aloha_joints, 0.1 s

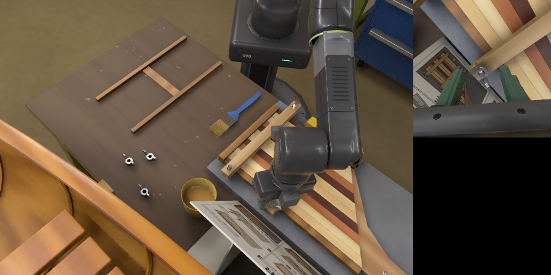R joints -8 55 56 0 70 167, 707 21 80, 0 0 -100, -36 93 0, 50. Torso joints 447. Base. Camera 1040 -97 846, -52 -6 -85, -14 99 2
[-0.134, 0.955, 0.970, -0.003, 1.218, 2.914, 0.45, 0.447, 0.000, 0.000, 0.000]

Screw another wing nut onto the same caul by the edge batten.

[-0.116, 0.923, 0.969, -0.003, 1.251, 2.895, 0.45, 0.447, 0.000, 0.000, 0.000]
